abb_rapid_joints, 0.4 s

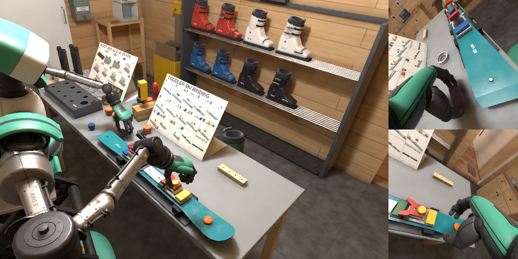R joints 83 92 -77 134 62 -62 50, 432 -297 177, 1 1 -100, 100 1 1, 41, tips 15 19 124, 24 74 126, 6 75 125, -10 41 66, -21 39 59. L joints 67 82 -82 109 109 -45 -55, 420 283 36, 0 1 -100, -40 92 1, 51, tips 15 -13 124, 23 -79 125, 6 -79 125, -9 -40 58, -21 -40 52. Torso joints 257. Base. Camera 121 -866 817, 45 71 -55, 86 -50 5
T_ROB_R: MoveAbsJ [82.6,91.8,-77.4,134.2,62.0,-61.6,49.6], vmax, fine, tool0;
T_ROB_R: g_MoveTo 40.7;
T_ROB_R: Set_thumb [14.7,18.8,124.3];
T_ROB_R: Set_index [24.1,74.4,125.6];
T_ROB_R: Set_middle [5.8,74.6,125.4];
T_ROB_R: Set_ring [-9.8,40.5,66.2];
T_ROB_R: Set_little [-21.5,39.3,59.4];
T_ROB_L: MoveAbsJ [66.8,81.6,-82.1,108.7,109.4,-44.9,-54.6], vmax, fine, tool0;
T_ROB_L: g_MoveTo 50.7;
T_ROB_L: Set_thumb [15.2,-13.0,124.3];
T_ROB_L: Set_index [23.4,-78.7,125.4];
T_ROB_L: Set_middle [6.4,-78.7,125.4];
T_ROB_L: Set_ring [-9.5,-40.4,58.0];
T_ROB_L: Set_little [-21.3,-40.2,52.2];
Set_torso [256.6];
Set_base [0.0,0.0,0.0];

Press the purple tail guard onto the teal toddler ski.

T_ROB_R: MoveAbsJ [82.6,91.7,-77.4,134.1,62.0,-61.7,49.6], vmax, fine, tool0;
T_ROB_R: g_MoveTo 40.8;
T_ROB_R: Set_middle [5.7,74.2,125.4];
T_ROB_R: Set_ring [-9.9,40.5,65.4];
T_ROB_R: Set_little [-21.3,39.3,59.5];
T_ROB_L: MoveAbsJ [69.2,80.0,-78.1,105.0,115.9,-57.8,-66.7], vmax, fine, tool0;
T_ROB_L: g_MoveTo 35.7;
T_ROB_L: Set_thumb [16.3,-34.3,120.6];
T_ROB_L: Set_index [22.5,-67.5,123.4];
T_ROB_L: Set_middle [5.9,-67.4,122.4];
T_ROB_L: Set_ring [-10.5,-41.3,56.0];
T_ROB_L: Set_little [-21.4,-41.5,50.9];
Set_base [0.0,0.2,0.0];
